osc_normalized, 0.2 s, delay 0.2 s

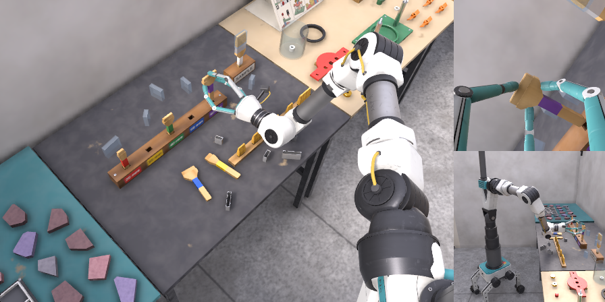R 443 -751 167, 77 -64 0, 0 0 -100, 40, tips 0 -26 200, 22 13 199, -23 14 199. Base. Camera 307 160 1188, 5 -53 -84, -100 -10 0

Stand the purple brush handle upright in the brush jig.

[0.003, -0.004, -0.025, 0.000, 0.000, 0.000, 0.71, 0.000, 0.000, 0.000, 0.000, 0.000, 0.000, 0.000, 0.000, 0.000, 0.000, 0.000, 0.000]
